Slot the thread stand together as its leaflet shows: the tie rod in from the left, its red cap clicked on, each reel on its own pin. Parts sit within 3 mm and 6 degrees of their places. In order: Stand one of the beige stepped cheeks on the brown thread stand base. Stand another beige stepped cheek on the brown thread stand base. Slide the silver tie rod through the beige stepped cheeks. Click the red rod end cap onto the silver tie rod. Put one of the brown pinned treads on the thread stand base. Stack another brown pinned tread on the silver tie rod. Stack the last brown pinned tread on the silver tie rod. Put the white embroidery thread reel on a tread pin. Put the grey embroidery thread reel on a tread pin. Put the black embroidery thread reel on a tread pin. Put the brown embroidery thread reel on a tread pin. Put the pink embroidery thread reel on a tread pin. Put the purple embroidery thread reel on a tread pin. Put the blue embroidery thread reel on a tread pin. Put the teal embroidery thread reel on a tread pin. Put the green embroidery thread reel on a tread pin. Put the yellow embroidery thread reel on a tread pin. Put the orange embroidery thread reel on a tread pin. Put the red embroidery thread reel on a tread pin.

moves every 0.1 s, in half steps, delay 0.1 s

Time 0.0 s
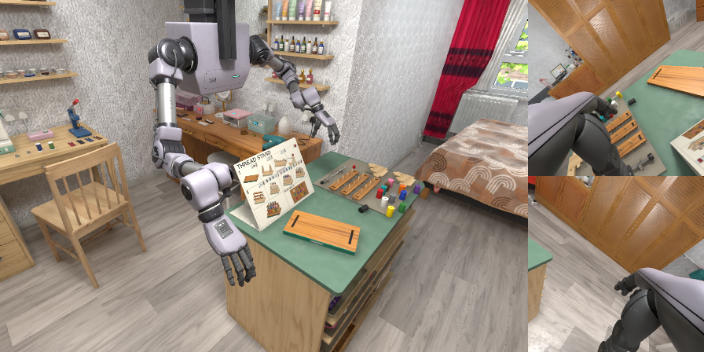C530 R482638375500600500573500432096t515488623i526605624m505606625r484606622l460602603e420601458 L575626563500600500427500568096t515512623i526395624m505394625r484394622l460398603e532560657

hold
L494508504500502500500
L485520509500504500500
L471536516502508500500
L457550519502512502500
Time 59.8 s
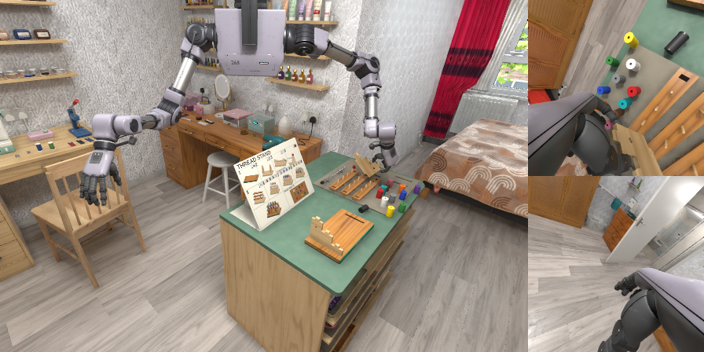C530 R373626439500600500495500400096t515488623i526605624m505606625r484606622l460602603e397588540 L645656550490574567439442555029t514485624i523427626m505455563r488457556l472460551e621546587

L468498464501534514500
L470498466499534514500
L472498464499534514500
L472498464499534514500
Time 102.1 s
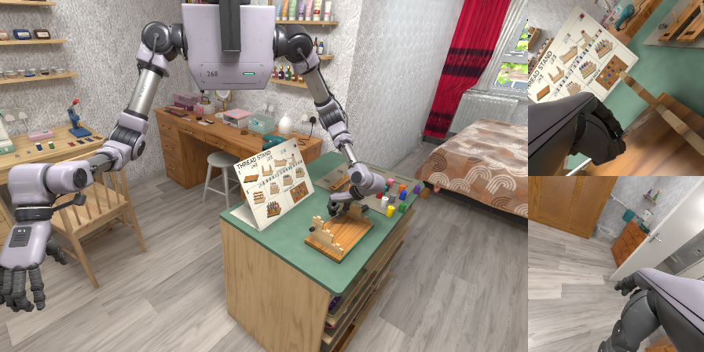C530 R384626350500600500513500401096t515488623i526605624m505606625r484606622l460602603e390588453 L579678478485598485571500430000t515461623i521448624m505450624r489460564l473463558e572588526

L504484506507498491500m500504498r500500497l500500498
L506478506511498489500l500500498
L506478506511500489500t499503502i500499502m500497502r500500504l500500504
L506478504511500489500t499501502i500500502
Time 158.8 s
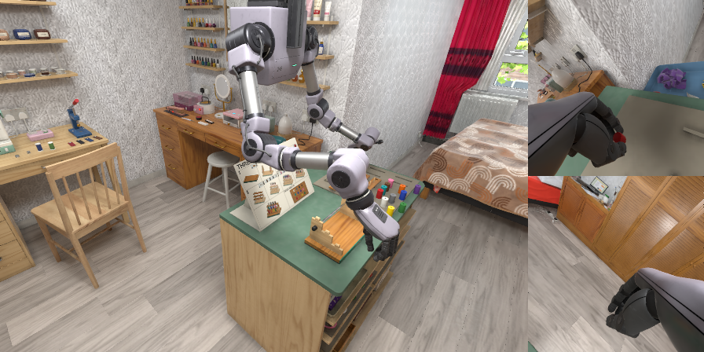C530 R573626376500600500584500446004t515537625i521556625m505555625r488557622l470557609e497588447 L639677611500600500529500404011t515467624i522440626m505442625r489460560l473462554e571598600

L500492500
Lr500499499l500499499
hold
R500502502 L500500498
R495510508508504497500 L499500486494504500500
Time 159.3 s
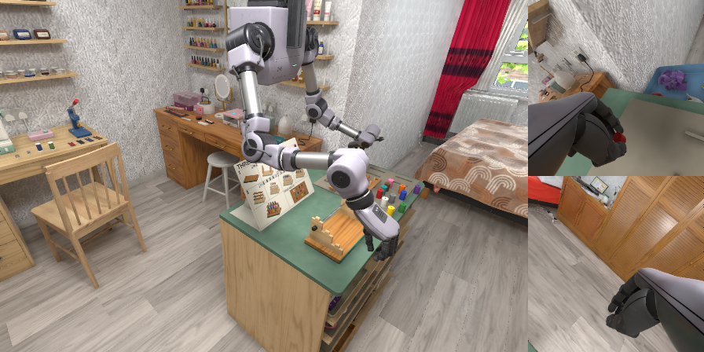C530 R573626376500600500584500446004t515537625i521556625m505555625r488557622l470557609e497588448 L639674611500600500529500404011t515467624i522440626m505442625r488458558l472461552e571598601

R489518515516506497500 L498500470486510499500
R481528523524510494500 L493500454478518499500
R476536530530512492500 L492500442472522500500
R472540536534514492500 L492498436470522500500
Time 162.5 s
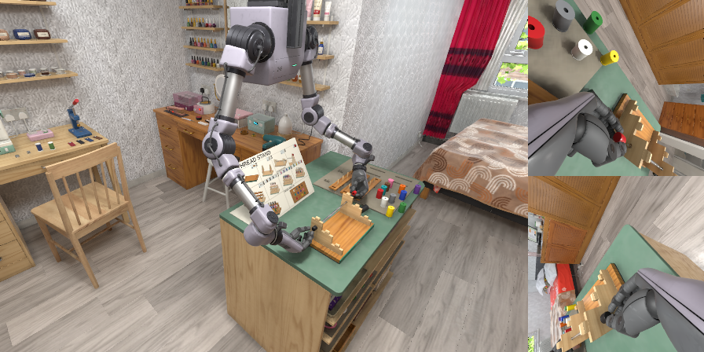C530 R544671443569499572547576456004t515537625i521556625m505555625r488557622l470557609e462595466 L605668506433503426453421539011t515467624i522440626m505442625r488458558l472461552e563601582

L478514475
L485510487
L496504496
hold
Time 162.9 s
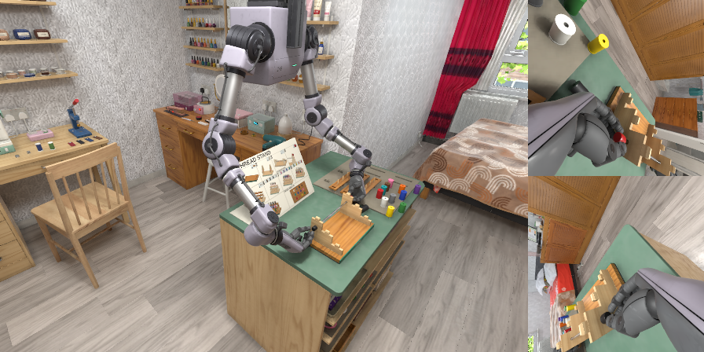C530 R544671443569500572547576456004t515537625i521556625m505555625r488557622l470557609e462595466 L600670501431500428454423545011t515467624i522440626m505442625r488458558l472461552e565600577

hold
R502500504 L498502496502498500500
R506500506 L498502494
R509500507 L496502494
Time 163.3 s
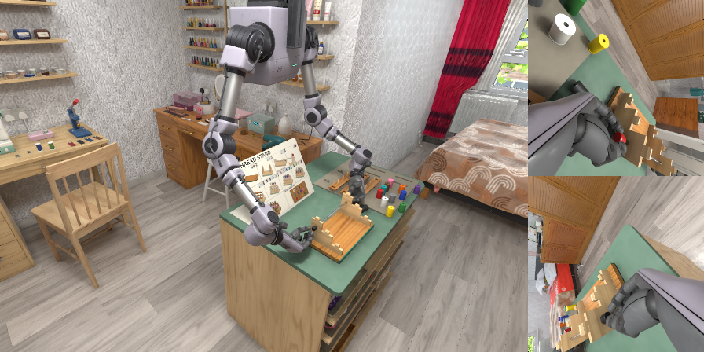C530 R545671443569500572547576456004t515537625i521556625m505555625r488557622l470557609e462595466 L600671501431501428453423544011t515467624i522440626m505442625r488458558l472461552e565600577

R511498507 L496502494
R509500507502502500500 L493500492
R509500507 L491500493
L493500492
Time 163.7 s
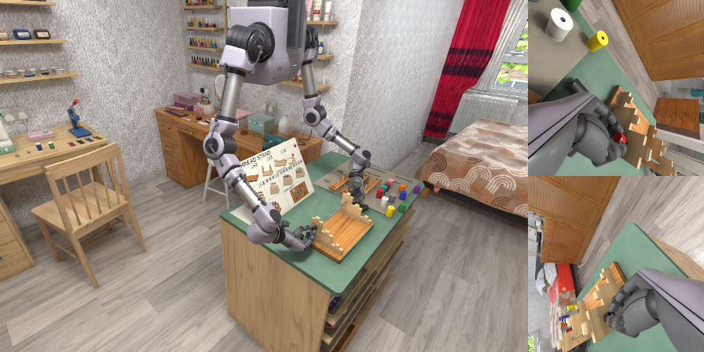C530 R546670445569499572547576456003t515537625i521556625m505555625r488557622l470557609e463596467 L599671499431501427453423544011t515467624i522440626m505442625r488458558l472461552e564600576

L494500494t500494498i500505498m500501500r500500499
Rm500501500 L496500496
hold
hold
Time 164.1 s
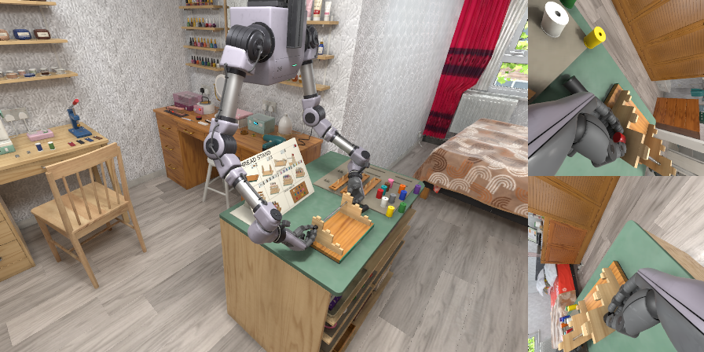C530 R547670445570499572547577456004t515537625i521556625m505555625r488557622l470557609e463596468 L598671498431501427453423543011t514467624i522440625m505441625r488458557l472461552e563600576

Lt501490497i500506498m500504498r500500501
Lt503478492i499512495m500509495l500500501
Lt505466484i498519492m500515492
Lt506464481i498520491m500516491r500500499l500499500
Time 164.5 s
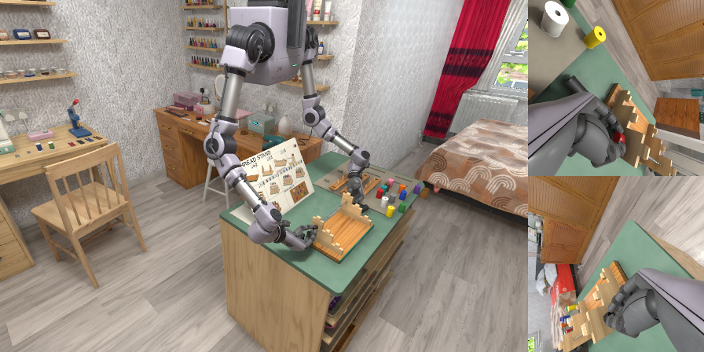C530 R547670445570499572547577456004t515537625i521556625m505556625r488557622l470557609e463596468 L598671498431501427453423544009t513466624i522441625m505442624r488458558l472461552e563600575

Lt506468484i498519492m500514493r500499498l500499498
L498500498t505476490i499516494m500511495
R502500502 L496500496
L496500494
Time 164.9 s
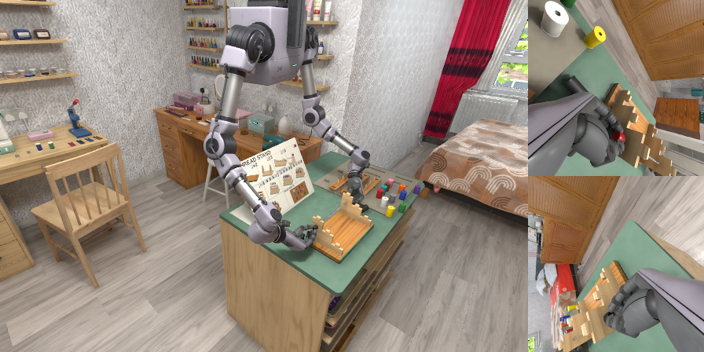C530 R547670445570499572547577456004t515537625i521556625m505556625r488557622l470557609e463596468 L598671498431501427453423543007t513464623i522440625m505443624r488457556l472460551e563600575

R504500504 L495500492t505476490m500511495
R504500506 L493500492t506473488i499518493m500512494
R504500506 L491500493t506469485i498520491m500514493
R507500508 L491498493t507466482i498522490m500515492
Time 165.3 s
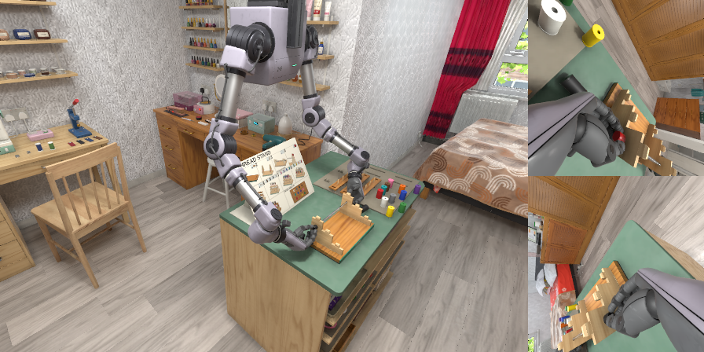C530 R547671445570499572546577456003t515537625i521556625m505554624r488557622l470557609e463596468 L597671497431501427453423543007t514464623i522440625m505443624r488457556l472460551e562600575

Rm500503503 L491498491
Rm500504503
Rm500505504 L493500492498500500500t507467483
R504498506t500501499 L496500494
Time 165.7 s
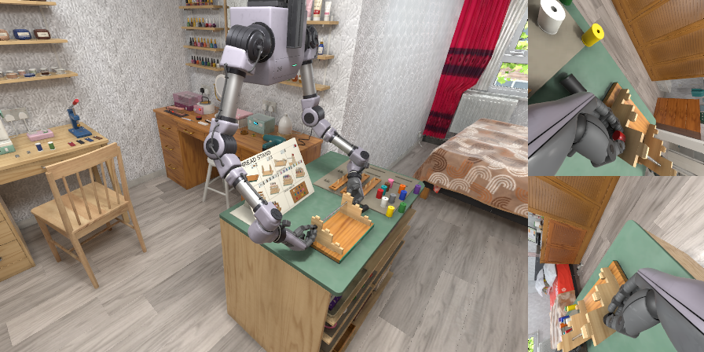C530 R547671446570500572546577456003t515537625i521556625m505553623r488557622l470557609e463596468 L597671497432501427453423543007t514464623i522440625m505444624r488457556l472460551e562601575

R504498504t500502499m500506504 L498498498
R502498502m500506504 L500498500
R502500500t499500500m500506503 L502500502
R500500502
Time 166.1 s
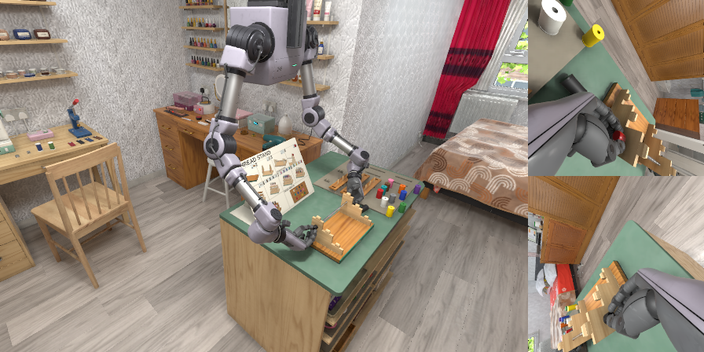C530 R547670445570499572546577456003t515538624i521556625m505555626r488557622l470557609e463596468 L597671498432501427453423544007t514464623i522440625m505444624r488457556l472460551e562601575

Rt500499501m500504502 Lt506469485i498521491m500514493
Lt505475489i499518493m500511495
Rm500503501 Lt505476490m500509496
R502500502 Lt504481493i499514495m500507497
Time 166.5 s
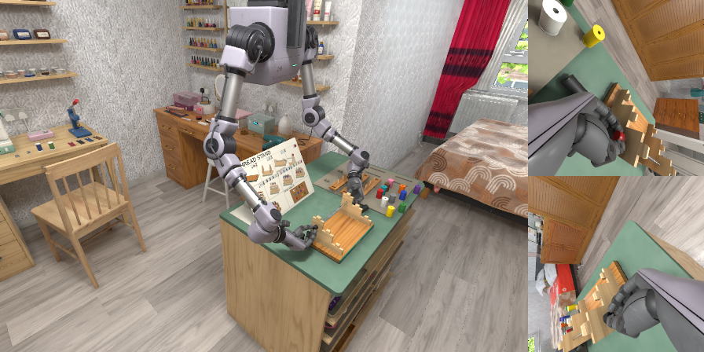C530 R547670445570499572547577456004t515537625i521556625m505557627r488557622l470557609e463596468 L597671498432501427453423544007t514464623i522440625m505444624r488457556l472460551e563600575

Rm500502501 Lt501493498i500505499m500503499
Rm500502501 Lt499500500i500499500m500500499
Rm500501500 Lm500499500
Lt500499499i500499500
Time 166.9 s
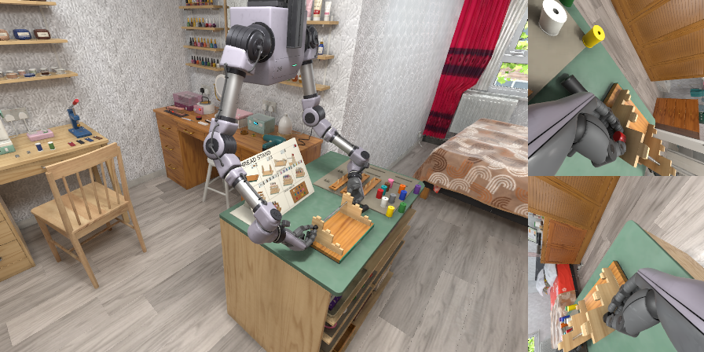C530 R547670445570499572547577456005t515537625i521556625m505557626r488557622l470557609e463596468 L597671498432501427453423544010t514466624i522439626m505443624r488457556l472460551e563600575

Lt500499499i500499500m500499500
Lt500501499i500497500m500498500
Lt500501499m500497499
Rm500500501 Lt501503501i500503500m500498501r500503510l501503509
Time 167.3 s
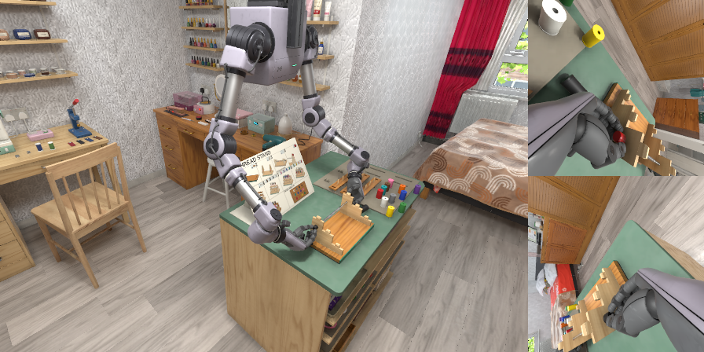C530 R547670445570499572547577456005t515537625i521556625m505557626r488557622l470557609e463596468 L597671498431500427453423544013t514467623i522437626m505441624r488457556l472460551e563600575

Rm500499500 Li499506500m500497502
Lt501503501m500497501
L504500506t501497500i500502499m500501500r500500501l500500501
L507500510t500496499i500501499m500503499r500499498l500499498
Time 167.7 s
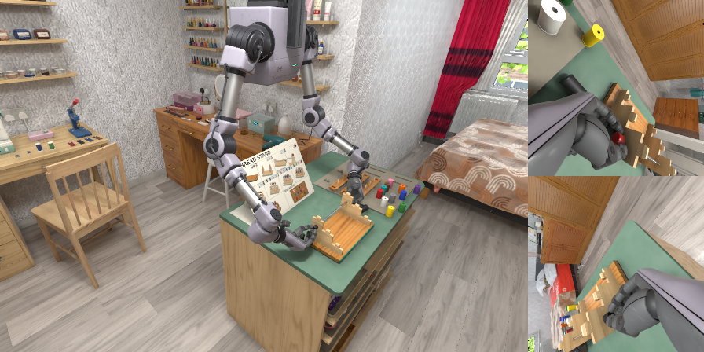C530 R547670445570499572547577456004t515537625i521556625m505557626r488557622l470557609e463596468 L597671497431500427453423544016t515470624i522440626m505438625r489460565l473463559e563600575

L509500509l500500498
L509500509r500500498l500500498
Rm500499499 L511500511t500498500i500502499r500500498l500499498
L511500511
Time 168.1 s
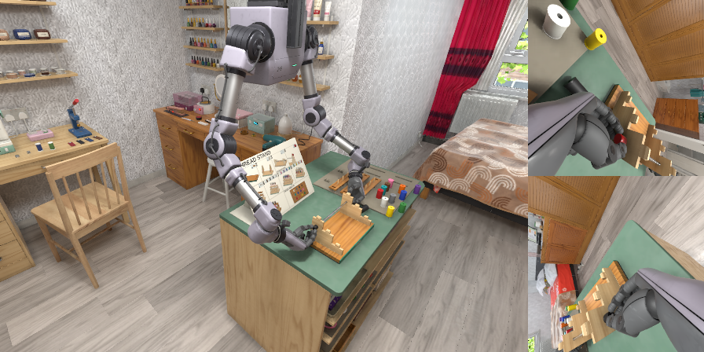C530 R547670445570499572547577456004t515537625i521556625m505556626r488557622l470557609e463596468 L599671499432500427453423544013t515468624i522440625m505440625r489459563l473463557e564600576

L509500509
L509500507t500499500
Lt500501501i500499501m500500501r500501504l500501504
L502498502t500498501i500501501m500502501
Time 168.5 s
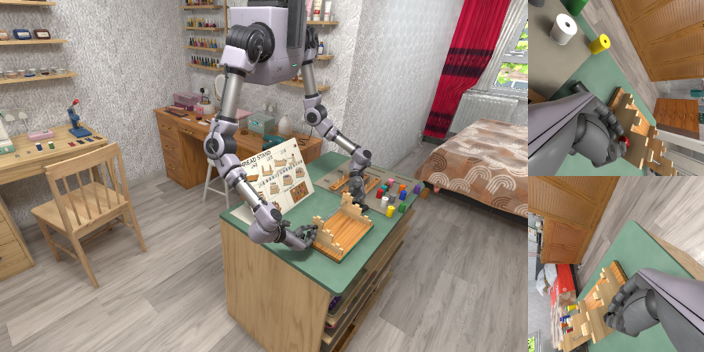C530 R547670446570499572547577456004t515537625i521556625m505555625r488557622l470557609e463596468 L601671501432500427453423544010t515466624i521442624m505441624r489459562l473461556e566600577

Lt500498500i500500501m500501500l500501502
Lt500496499i500502499m500502499r500499499l500500499
R500500498 Lt500497500i500502500m500502500r500500501l500500501
R496500494 L498500496t500497500i500502500m500501500r500500501l500500501
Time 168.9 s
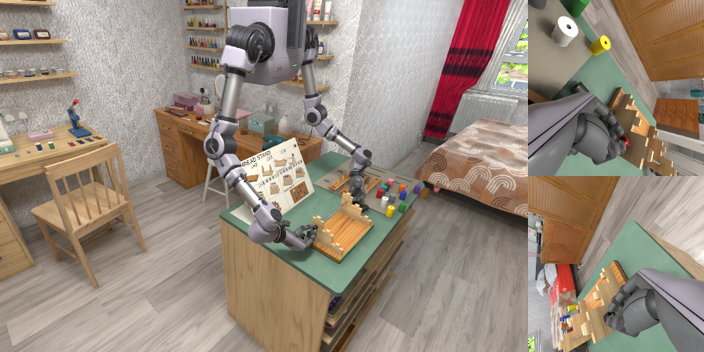C530 R547670446570499572547577456004t515537625i521556625m505555625r488557622l470557609e463596468 L601671502431500427453423544007t515464624i521442625m505442625r489460565l473463559e566600577

R491500491 L494500494t501491497i500505498m500504498r500500499l500500499
R487500487 L494500494t500501500i500501500m500500501r500499500l500500499
R489500489 L496500496t500502501m500500501r500500501l500500501
R493500492 L498500498r500500501l500500501
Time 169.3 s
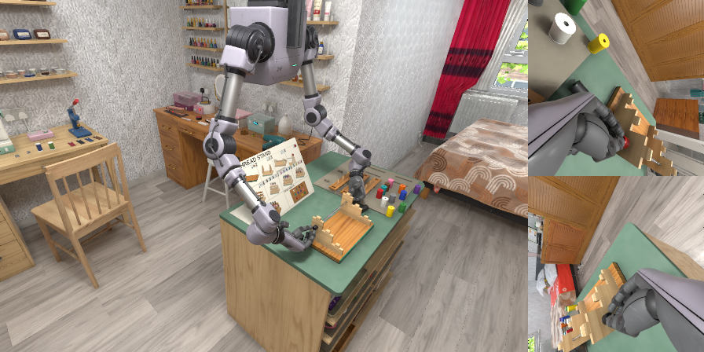C530 R546670444570499572547577456004t515537625i521556625m505555625r488557622l470557609e463596467 L600671501431501427453423544000t516459623i521446624m505445624r489460565l473462559e565600577

L496500498
hold
hold
hold
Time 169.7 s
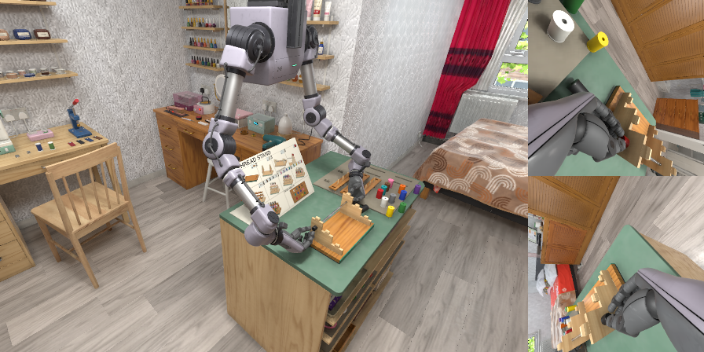C530 R545670443570499572547577456004t515537625i521556625m505555625r488557622l470557609e462595466 L599671500431501427453423544003t515462624i521444625m505444625r489460566l473462560e564600577

R491488487496498502500 L513486513500502500500
R484476473492494503500 L524470524502504496500
R488472465484490505500 L528466524505508484500
R500472464474484506500 L521470521506512474500
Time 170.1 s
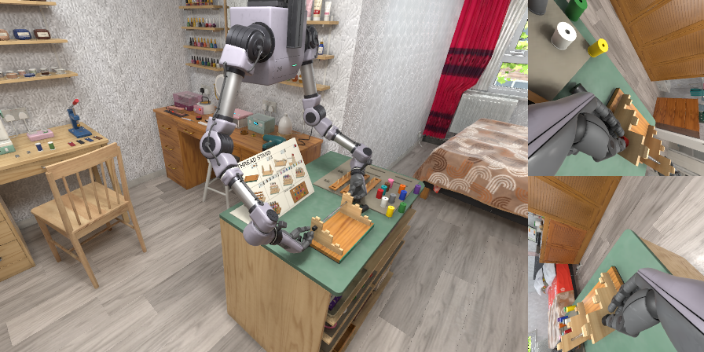C530 R543668440568502573547576455004t515537625i521556625m505555625r488557622l470557609e460594464 L602668503431502428452424544003t515462624i521444625m505444625r489460566l473462560e564601579

R510470463470482506500 L521476521508514469500
R513470461470482508500 L522480523508516467500
R515468459468482508500 L522482527510516467500
R517464459468482508500 L522484529510514469500
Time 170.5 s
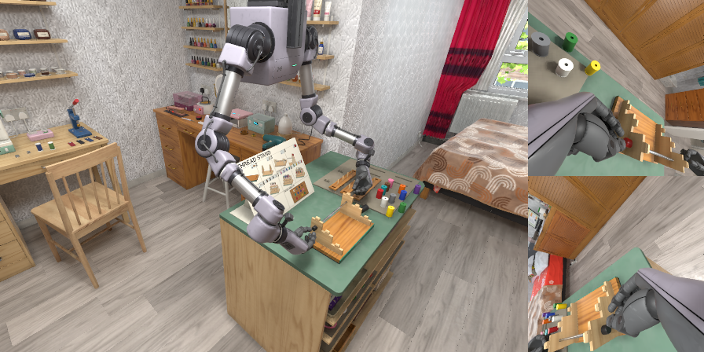C530 R544662432558521579549568446004t515537625i521556625m505555625r488557622l470557609e457592460 L607663508426522436441433545003t515462624i521444625m505444625r489460566l473462560e561602583

R519462459468482508500 L522486531510512469500
R521462459468484506500 L522488533510512469500
R521460459468484506500 L522490533512514467500
R521460460468484508500 L522490533512514467500
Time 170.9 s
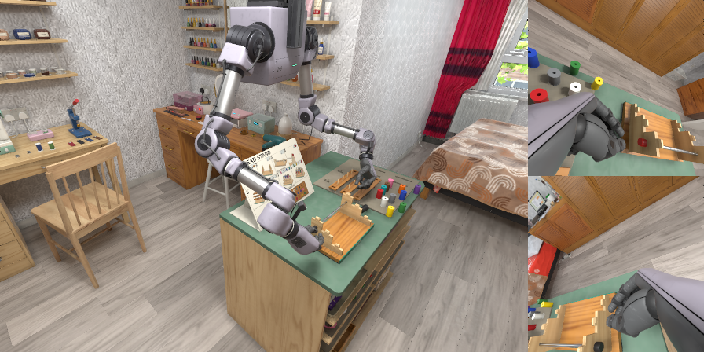C530 R547655423545544578553557437004t515537625i521556625m505555625r488557622l470557609e459590456 L612661515428544446431445547003t515462624i521444625m505444625r489460566l473462560e558602587

R521458460466484508500 L520490533510512469500
R520460463466486508500 L520490533510510471500
R520458465466486508500 L516492527508510475500
R520456465468486508500 L509494517507508484500
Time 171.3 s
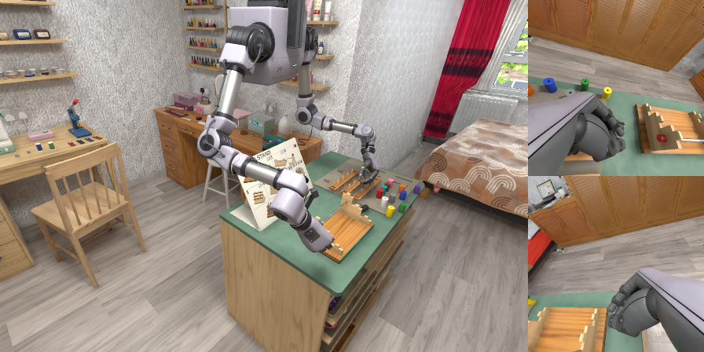C530 R551647414533565569558544431004t515537625i521556625m505555625r488557622l470557609e462589453 L617659523437565457424458549003t515462624i521444625m505444625r489460566l473462560e556602590

R520454465468486508500 L505496508503504492500
R520454467466486508500 L502500502
R520454467466486508500
R518456469467488510500 L500500500
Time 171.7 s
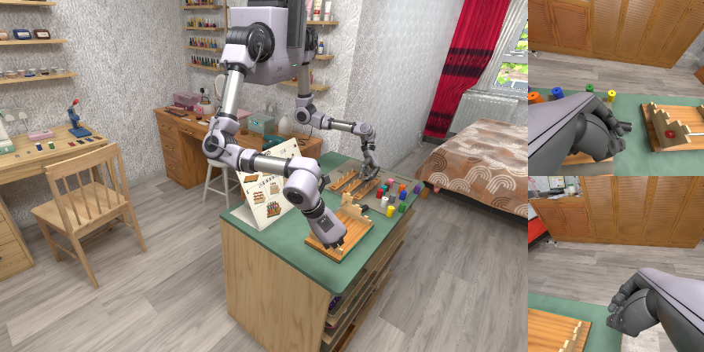C530 R555638405522582553563530428004t515537625i521556625m505555625r488557622l470557609e466590451 L618659525441571461422463551003t515462624i521444625m505444625r489460566l473462560e555602591

R518452469465486510500
R516452471466486508500
R514452471466488508500
R514450471467488510500
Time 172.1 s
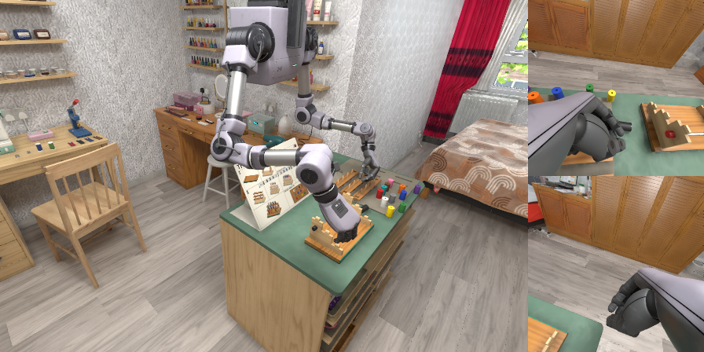C530 R558628397511594532568516429004t515537625i521556625m505555625r488557622l470557609e473591451 L618659526441571461422463551003t515462624i521444625m505444625r489460566l473462560e555602591

R514452473469488510500
R514452473468488508500
R511462479474492508500
R507474487482494505500
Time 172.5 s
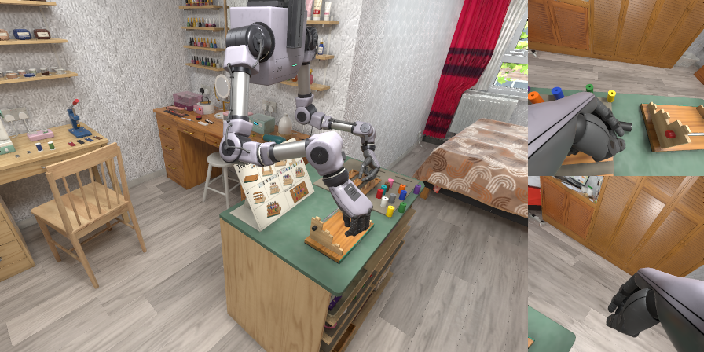C530 R561617390503600509574504433004t515537625i521556625m505555625r488557622l470557609e480591451 L618659525441571461422463551003t515462624i521444625m505444625r489460566l473462560e555602591

R504486494490496503500
R502496498
hold
hold
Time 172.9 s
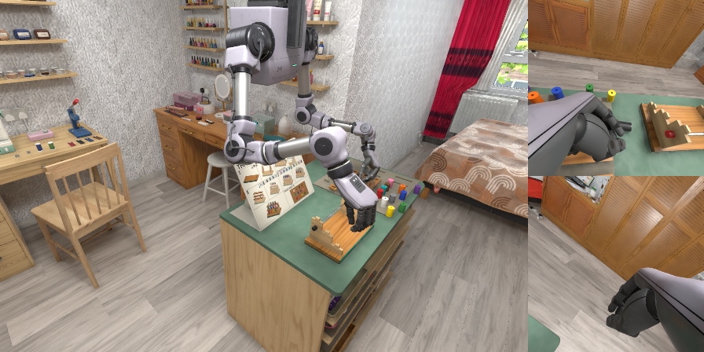C530 R561614388500600500576500435004t515537625i521556625m505555625r488557622l470557609e483592451 L618659525441571461422463551003t515462624i521444625m505444625r489460566l473462560e555602591

Li500499500
Lt499506501i501492502m500497501r500501501
Lt499520503i502476504m500484503r500502513l500502505
Lt500537501i504462501m500470503r500492537l500499526
Lt501541498i504463497m500461500r497455552l496475546
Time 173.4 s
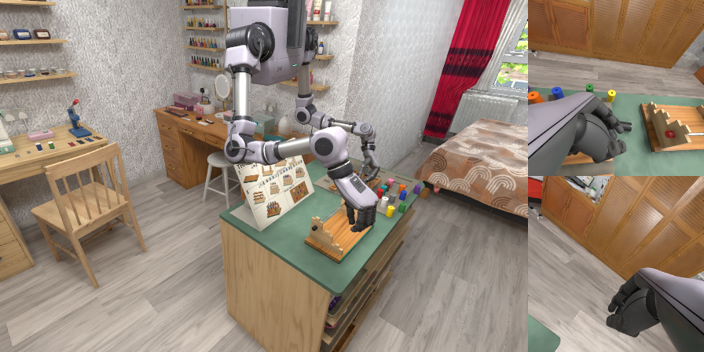C530 R561614388500600500576500435004t515537625i521556625m505555625r488557622l470557609e483592451 L618659525441571461422463551018t514469626i522433628m505439627r489461570l473463561e555602591

Lt501530496i503475495r495439540l489445539
Lm500480497r496451515l488442516
Lr498475500l493465498
Lr499488498l497487495
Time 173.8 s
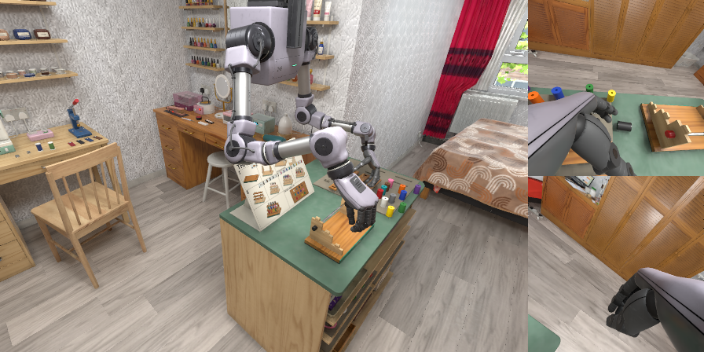C530 R561614388500600500576500435004t515537625i521556625m505555625r488557622l470557609e483592451 L618659525441571461422463551096t515510624i526395625m505399627r485406624l464414609e555602591

L502500502500500498500m500498499l498493496
L507504508504502494500
L511508517507506487500
L518512527509508479500l499496498
